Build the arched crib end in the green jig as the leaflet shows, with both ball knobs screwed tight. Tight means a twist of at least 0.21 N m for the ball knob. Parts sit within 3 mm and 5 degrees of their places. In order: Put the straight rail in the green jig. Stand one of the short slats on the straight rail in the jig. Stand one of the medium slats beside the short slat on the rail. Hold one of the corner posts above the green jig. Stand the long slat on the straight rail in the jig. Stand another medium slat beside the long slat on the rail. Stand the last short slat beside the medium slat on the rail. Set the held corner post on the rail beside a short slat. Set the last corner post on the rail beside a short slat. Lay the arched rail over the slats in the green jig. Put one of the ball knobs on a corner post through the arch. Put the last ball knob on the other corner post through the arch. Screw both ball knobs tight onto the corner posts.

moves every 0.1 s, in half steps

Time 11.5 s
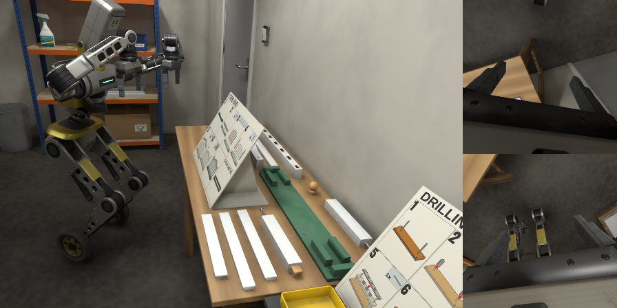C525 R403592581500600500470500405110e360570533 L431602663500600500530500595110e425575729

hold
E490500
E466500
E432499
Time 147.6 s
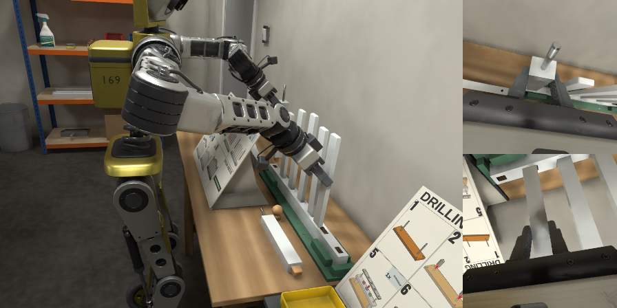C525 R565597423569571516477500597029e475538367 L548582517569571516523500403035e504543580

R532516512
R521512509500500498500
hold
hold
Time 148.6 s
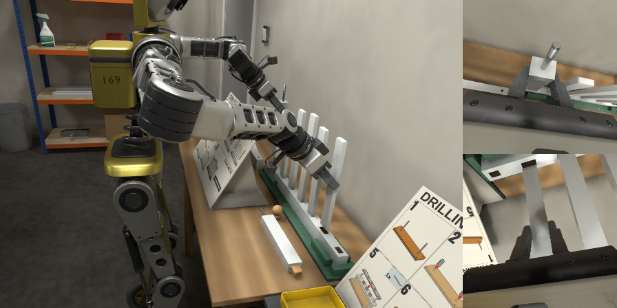C525 R570600425569570516477500597029e481541369 L548582517569571516523500403035e504543580

R502512498
R500512498
R500512498500498500500
R502512500
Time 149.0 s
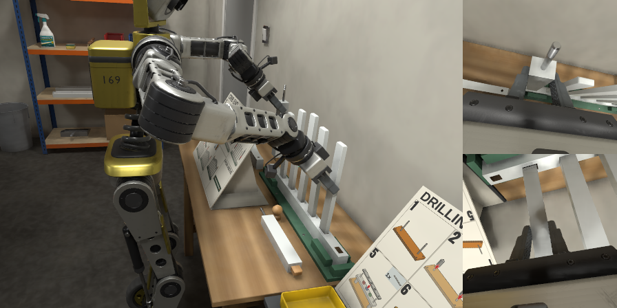C525 R570602424569571517476500597029e481541369 L548582517569571516523500403035e504543580

R502512500
R500510498
R498506498
hold
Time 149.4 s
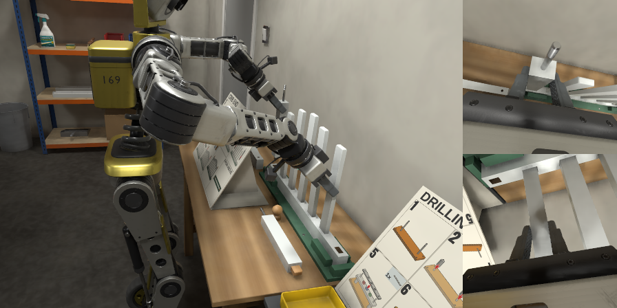C525 R570604425569571517476500597029e482542369 L548582517569571516523500403035e504543580

R500502498
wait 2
R500502498
R500506498
R500510500
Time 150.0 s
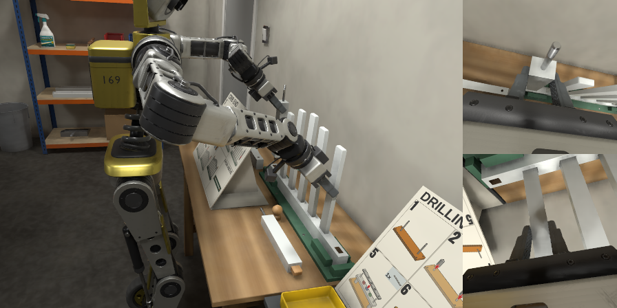C525 R570605424569571517476499597029e482542369 L548582517569571516523500403035e504543580

R500512500
R502512500
R502510498
R500508498
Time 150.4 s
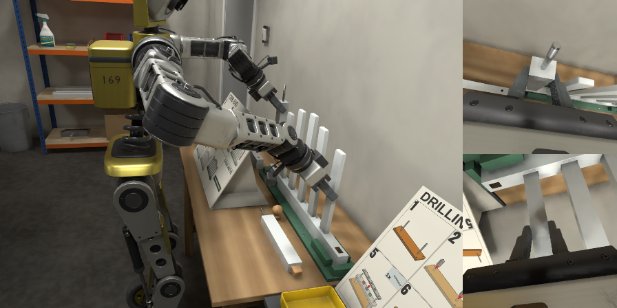C525 R570607425568571517476500597029e483543369 L548582517569571516523500403035e504543580

R500506498
hold
hold
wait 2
R500504500498502500505
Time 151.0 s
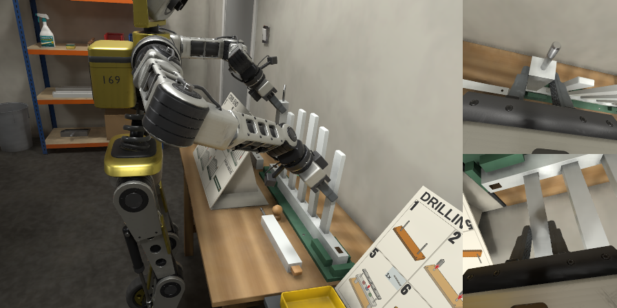C525 R570608425569571517476500597029e483543369 L548582517569571516523500403035e504543580

hold
R500504498500500500514
hold
R500498500500500500492
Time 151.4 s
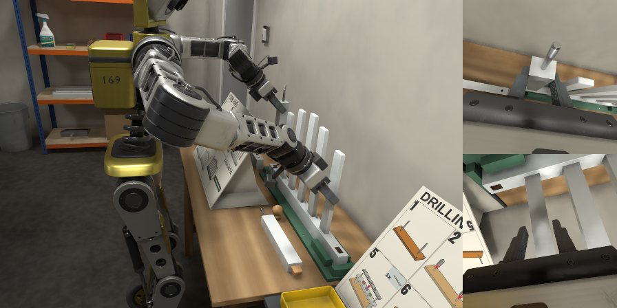C525 R570608424569571517477500597043e483543369 L549582517569571516523500403035e504543580

R500498502
hold
hold
R500500500500500500513
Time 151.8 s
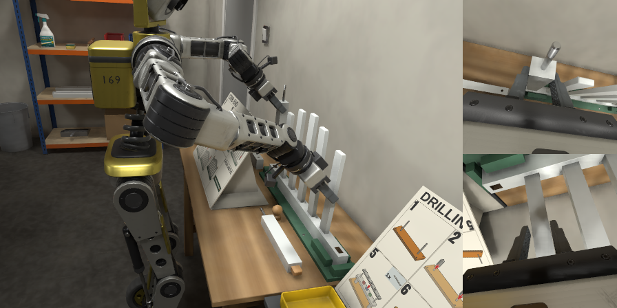C525 R570608424569571516477500597035e483543369 L548582517569571516523500403035e504543580

hold
hold
hold
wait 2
L500502500
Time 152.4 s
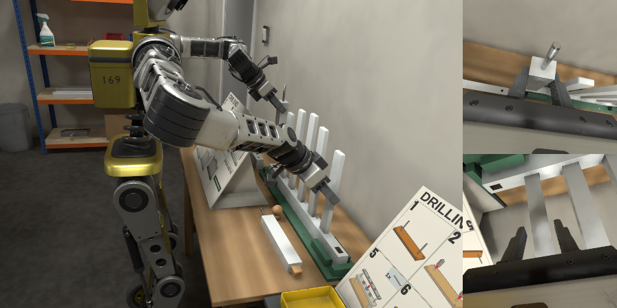C525 R570608424569571516477500597048e483543369 L548582517569571516523500403035e504543580

hold
L498506500
L498510500
L498512502500502500500
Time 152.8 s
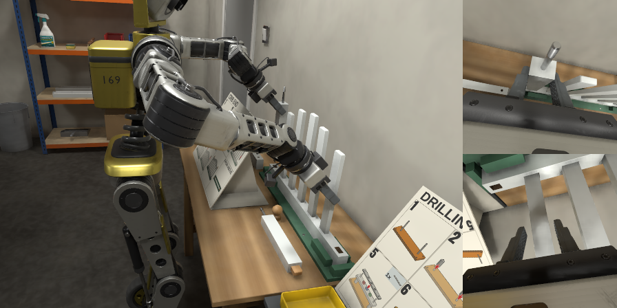C525 R570608424569571516477500597048e483543369 L548583517569571516523500403035e504544580

L498512502
L498510500
L498510498
L500512498
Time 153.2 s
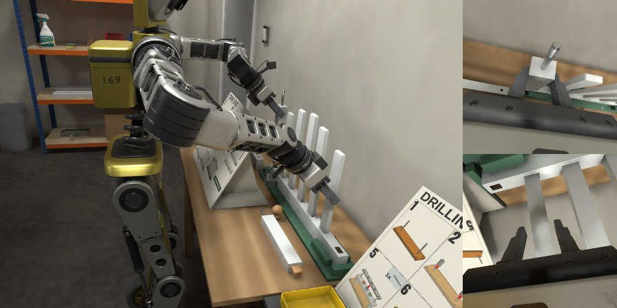C525 R570608424569571516477500597048e483543369 L548586517569571516522500403035e504545580

L500514500
L500514500
L500512500
L500508500
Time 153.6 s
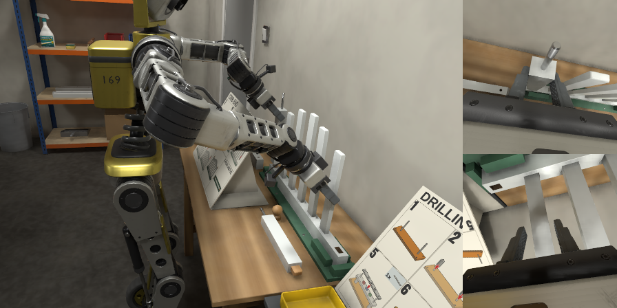C525 R570608424569571516477500597048e483543369 L548589517569571516522500403035e504547580

L500504500
L500502500
hold
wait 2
L500502500
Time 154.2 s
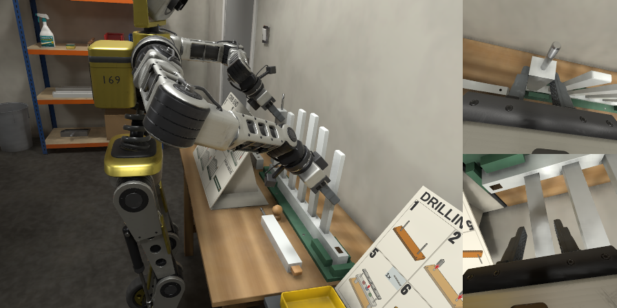C525 R570608424569571516477500597048e483543369 L548589517569571516522500403035e504547580

L500504500
L500508500
L500510500
L500512500
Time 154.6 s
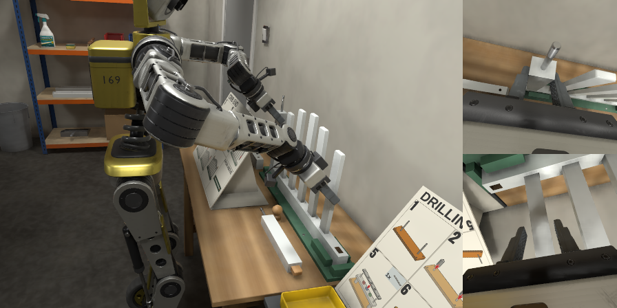C525 R570608424569571516477500597048e483543369 L548591517569571516522500402035e504548580

L500512500
L500510500
L500508500
hold
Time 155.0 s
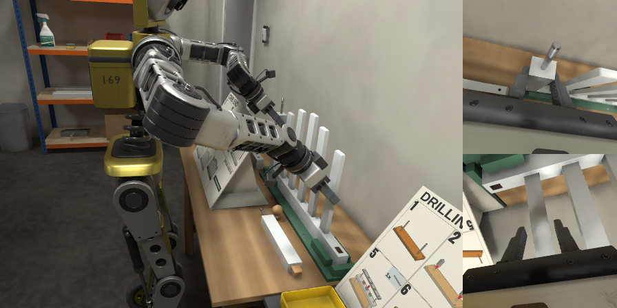C525 R570608424569571516477500597048e483543369 L548593517569571516522500402035e504549580

hold
L498508502
hold
L500512502500500502500
L500514500
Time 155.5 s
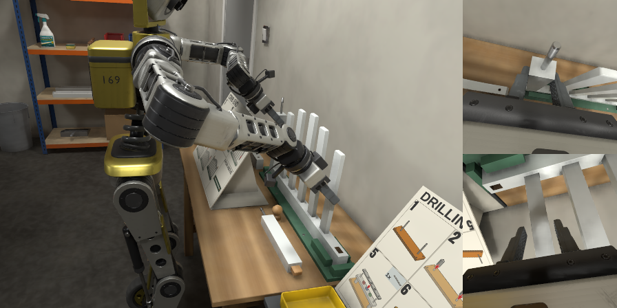C525 R570608424569571516477500597048e483543369 L548593517569570516522500402035e504549580

L500516500
hold
hold
L498516502
L498514502e500498500
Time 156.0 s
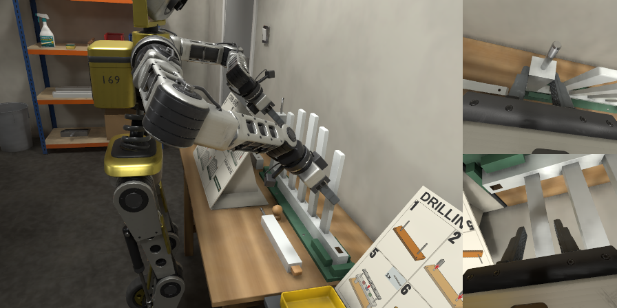C525 R570608424569571516477500597048e483543369 L548593517570570516522500403035e504550580

L498510502
L500506502
L498504502
L498500502
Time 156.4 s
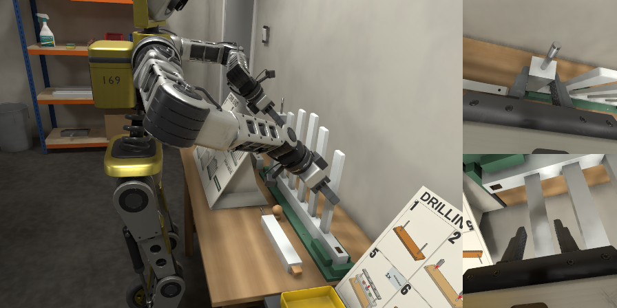C525 R570608424569571516477500597048e483543369 L548593517569570516522500402035e504549580

L498498500
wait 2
L498498500
hold
L496496501
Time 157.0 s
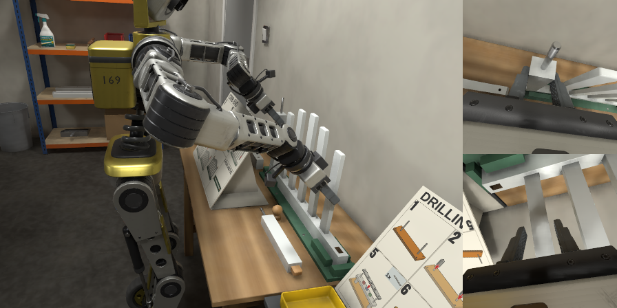C525 R570608424569571516477500597048e483543369 L548592517569571516522500403035e504548580

hold
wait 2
L498502500
hold
L498504500
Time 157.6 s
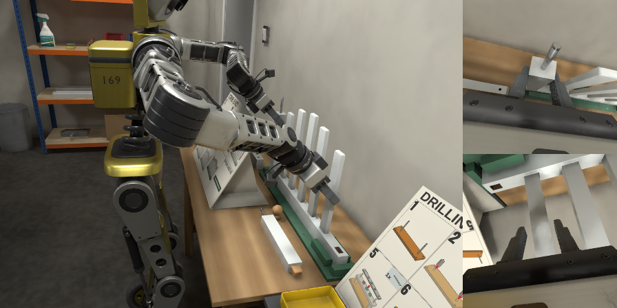C525 R570608424569571516477500597048e483543369 L548592517569571516522500403035e504548580

L500506500
hold
hold
hold
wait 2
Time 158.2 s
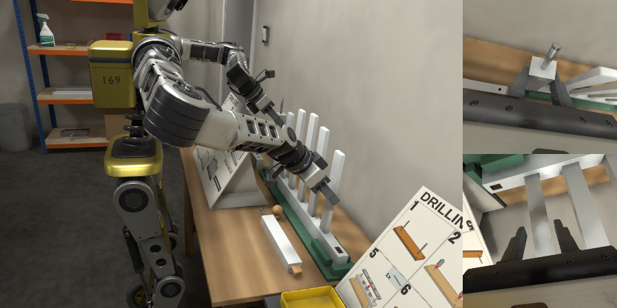C525 R570608424569571516477500597048e483543369 L548593517569571516522500402035e504549580

L498502502500500502505
hold
L500502500500500502514
L500502500
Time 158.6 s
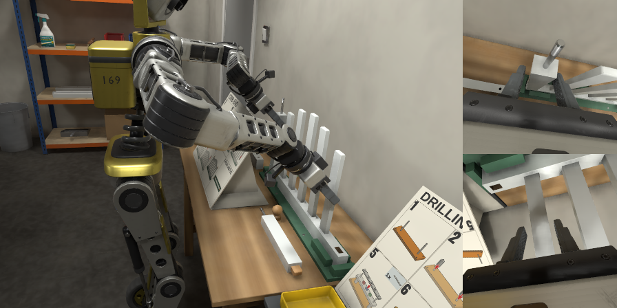C525 R570608424569571516477500597048e483543369 L548593517569571516522500402049e504549580

L500500500500500500492
hold
hold
hold
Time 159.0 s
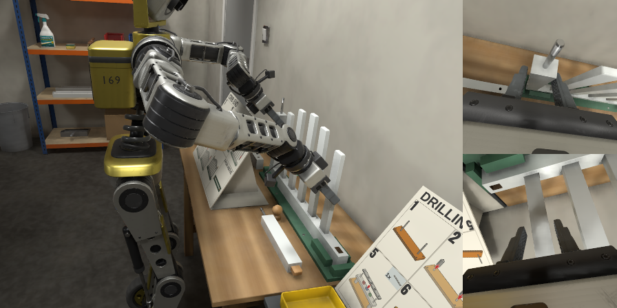C525 R570608424569571516477500597048e483543369 L548593517569571516522500402041e504549580

L500498500500500500514
hold
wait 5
L502502500
hold
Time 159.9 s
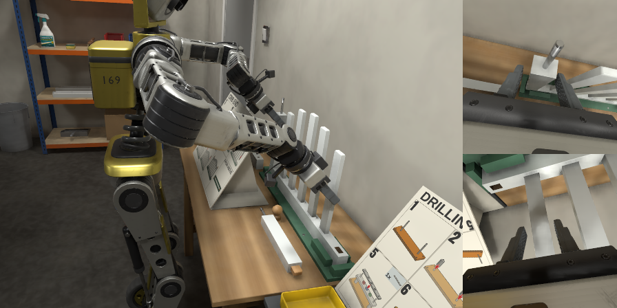C525 R570608424569571516477500597048e483543369 L548593517569571516522500403055e504549580

hold
L500502498
hold
hold
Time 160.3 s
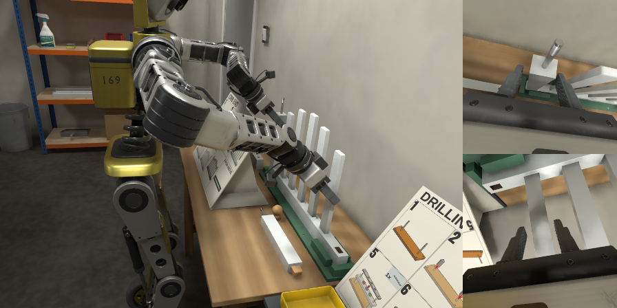C525 R570608424569571516477500597048e483543369 L548593517569571516522500402055e504549580

R492498499 L500492500
R479494497 L498482500
R462492491 L496466501
R450492486498498500505 L494452499
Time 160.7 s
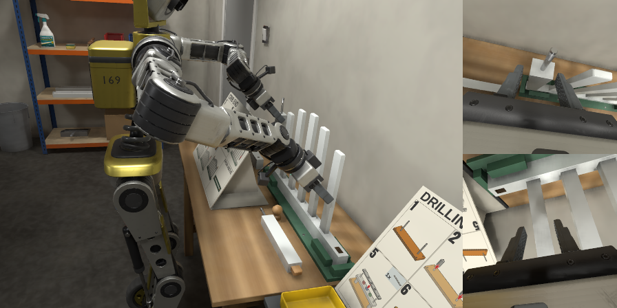C525 R564607423569571516477500597048e480541368 L547588517569571515522500402055e504547580

R446496487494494503500 L492440499
R450504490489488508500 L488434500e502450502
R459510493485484510500e479490497 L487430506502502500500
R469512494481480513500 L483432512502504500500
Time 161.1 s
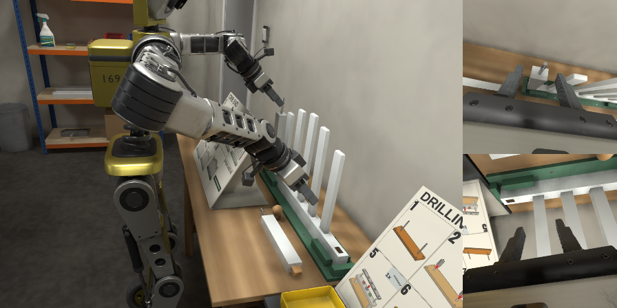C525 R555607421564575516470506595053e473536367 L545575517569571515522500402055e504538581

R475512495478478513500 L481444525500508502500
R477512493476476515500 L482454535500514502500e470472550
R479514495476476515500 L484474547500520502500
R481514492478476515504 L485486554502524502500
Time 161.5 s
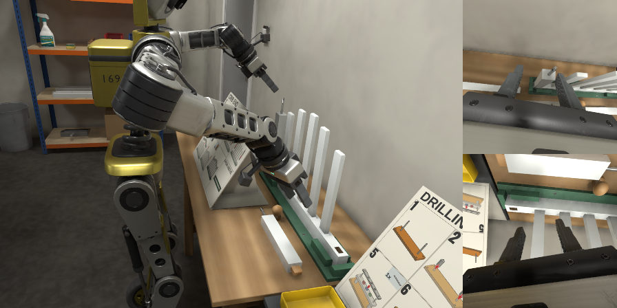C525 R550611420552584512450518585053e473535367 L541566526569572507509501400055e498533591

R479514493478476513500 L484496561503528504500
R479512493476478513500 L486498560503530504500
R479512495476478513500 L486504562503530504500
R481512492478476515500 L490504562500528502500
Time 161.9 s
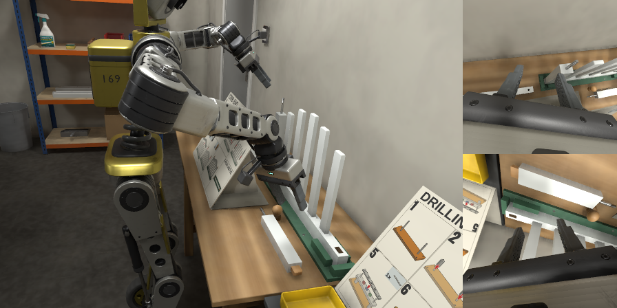C525 R546613418543590506437526573057e475536367 L538565537568573495490503401055e481536609

R483514492478476515500 L490506560500528502500
R489514493476478513500 L487506556503530504500
R493516495476478513500 L489508552503532504500
R497516494478476515500 L490510550503530504500
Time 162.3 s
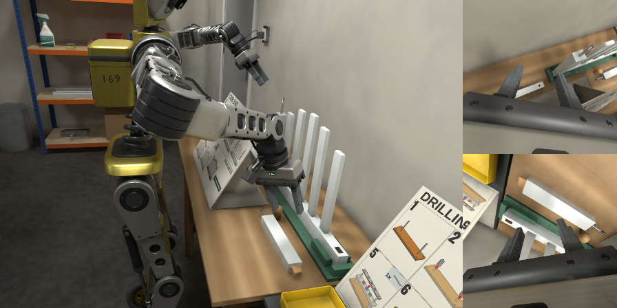C525 R543616417533594496422530556057e479539368 L535567549564575481469503405055e462538619

R497516496478476515500 L488512548503530504500
R499514496476478513500 L488514546503530504500
R499516496476478513500 L488514548503530504500
R499516496476476513505 L488512548503530504500
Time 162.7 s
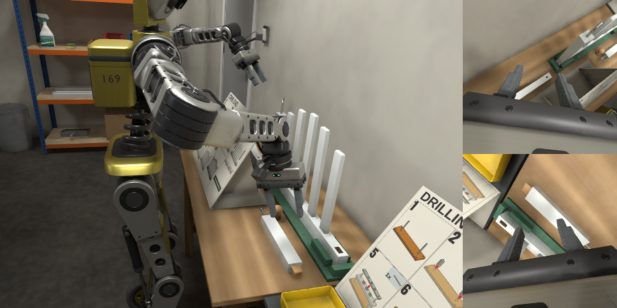C525 R543620416524596483410528534057e486544371 L533570561555577468446503416055e448540623

R500516498478476513500 L490512546502530502500
R499514496478478513500 L490512546502532502500
R501516496476478515497 L488514548503532504500
R500516498476476515500 L486514548503530504500
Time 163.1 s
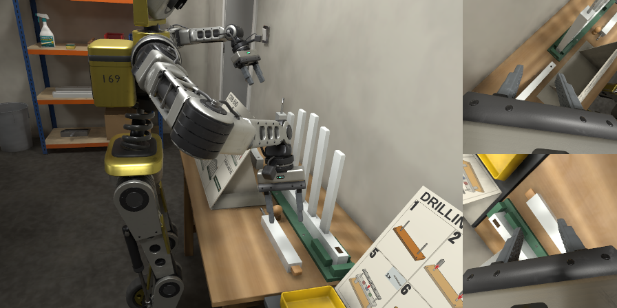C525 R543623415518594471403522513059e493549374 L530572571545579457429503430055e441540623

R500516498478476513500 L486516546503530504500
R502514498478478513500 L484514547502530502500
R502516500479480513500 L484516548502530502500
R502518502481482511500 L486518550503530504500
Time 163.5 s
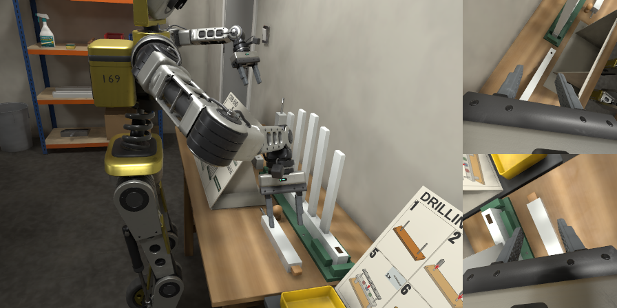C525 R543627415515590459401513494059e499554378 L527576581533580450415502447055e438541623

R503520504481482511504 L486524548503530504500
R503522506483482510500 L486532546503532504500
R503522506483484510497 L486540546503530504500
R505522505485486508500 L484542546502528502500
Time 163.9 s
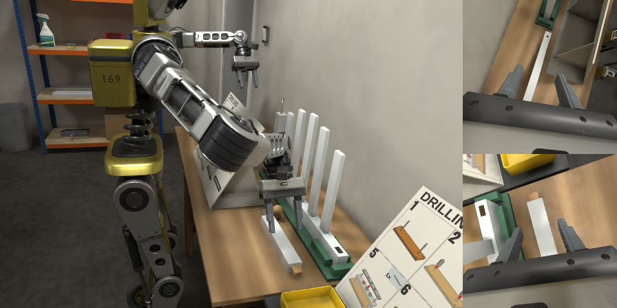C525 R543631416514585449402504480060e504559383 L524583591519581445405500468055e441542623

R505518505489488506500 L487536538502522502500
R503512504493492505500 L493524527502516502500
R500506502496496503500 L498512512
R500502500498498500500 L499504504
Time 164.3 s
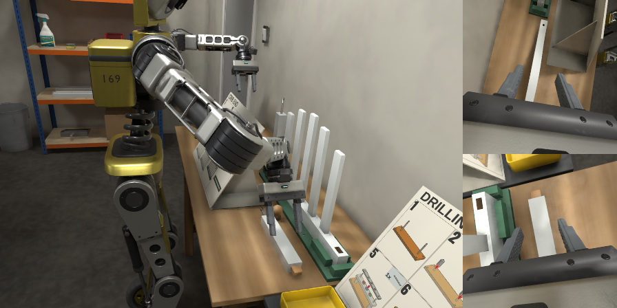C525 R544633417514583446403500475060e507562386 L522587596513582444403500477055e443544623

L498500500500500500500
hold
hold
R500506500
R500514498500500500503
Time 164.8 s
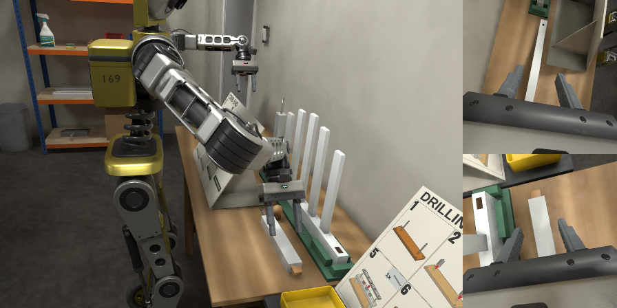C525 R544633417515583446403501475060e507562386 L522587596513582444403500477055e443544623

R501526496
R501536496500500500494
R499540496
R499538496502500500497
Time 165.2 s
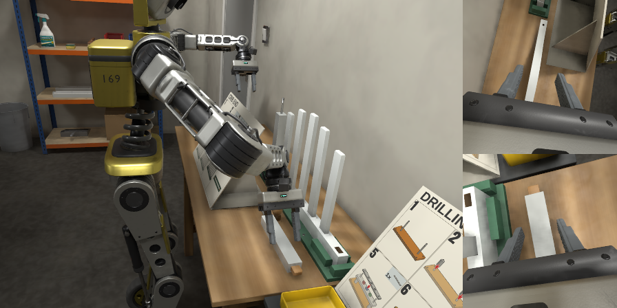C525 R544641416514582445403500475057e507565388 L522587596513582444403500477055e443544623

R500530498e507506505
R500522500 Le502494502
hold
hold
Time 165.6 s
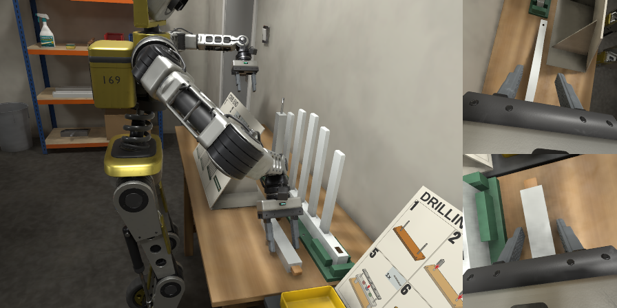C525 R544646416515583446403501475056e508566388 L522587596513582444403500477055e443543623

hold
hold
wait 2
R502500498
hold
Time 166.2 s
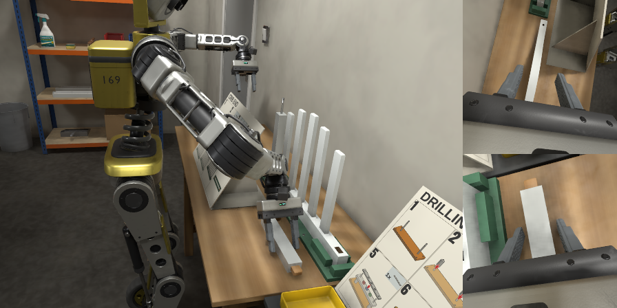C525 R544646415514583446403501475056e508566388 L522587596513582444403500477055e443543623

hold
hold
R500500500500500500460
R500500500500500500460
R500500500500500500460
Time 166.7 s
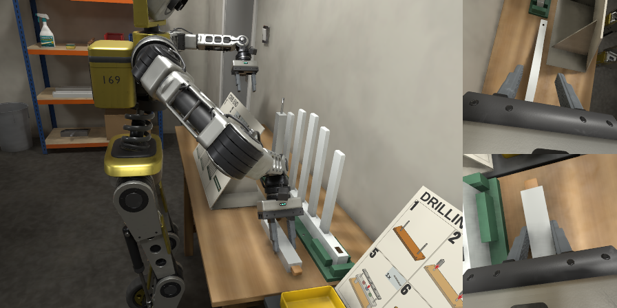C525 R544645415515583446403501475036e508565388 L522587596513582444403500477055e443543623

R500502500500500500490
R500500500500500500490
R500500500500500500490
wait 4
R500492498
R498482498
R499466496500502500500
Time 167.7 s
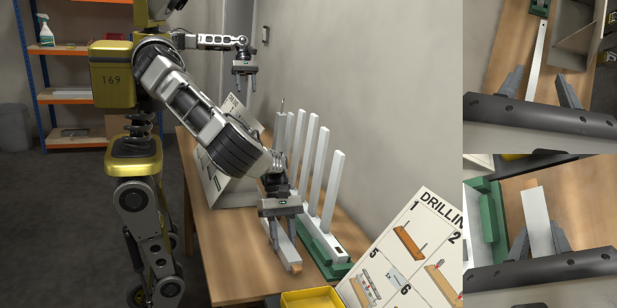C525 R544643415514583446403501475035e507565388 L522587596513582444403500477055e443543623

R499456494502502500500
R495446491506506497500
R492440487511510492500
R492438485517514490500 L500500500
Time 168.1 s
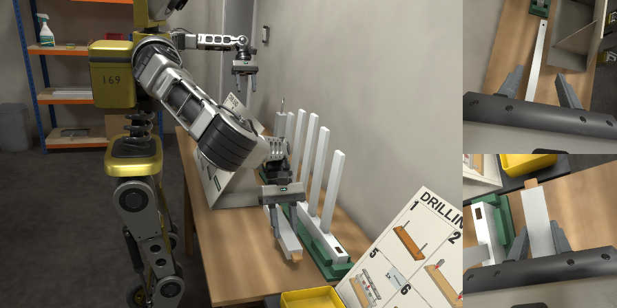C525 R543631413515586450402506481035e504559382 L522587596513582444403500477055e443543623

R490438483522518487500
R492444485524520487500
R496454486524520485500
R501464490524520485500
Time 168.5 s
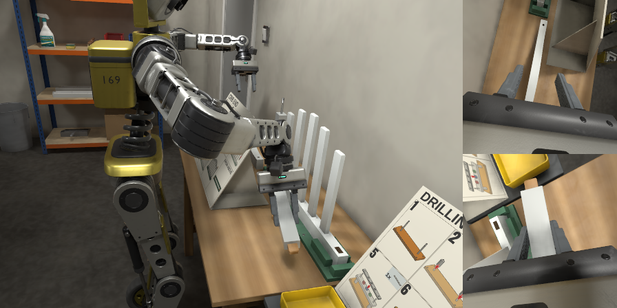C525 R542620410518591464402518497036e493549374 L522587596513582444403500477055e443543623

R503468492524520485500
R507472491524522485500
R507474491526522484500
R507474493526520484500
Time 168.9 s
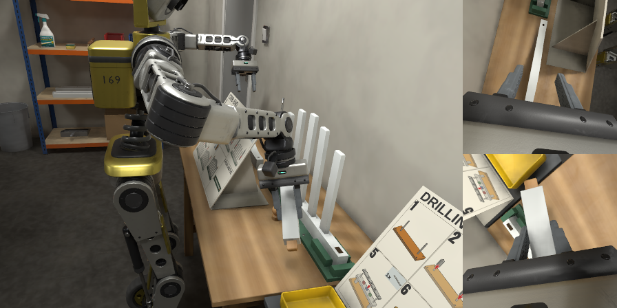C525 R543614408524594478406528517036e484543370 L522587596513582444403500477055e443543623

R507472491524520487500
R507472491524520487500
R507472491524520485500
R507472493524520483500
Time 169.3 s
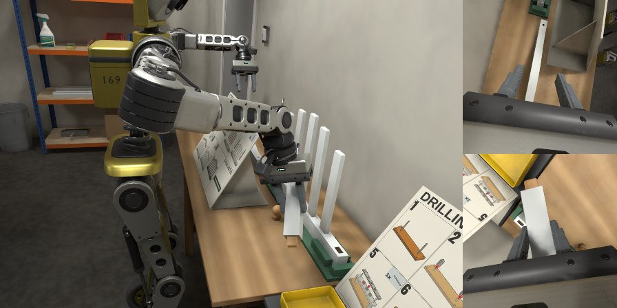C525 R544609406531595489412532534036e474537367 L522587596513582444403500477055e443543623

R509472491526520484500
R509472491526520484500
R507472491524520485500
R507472493524520485500
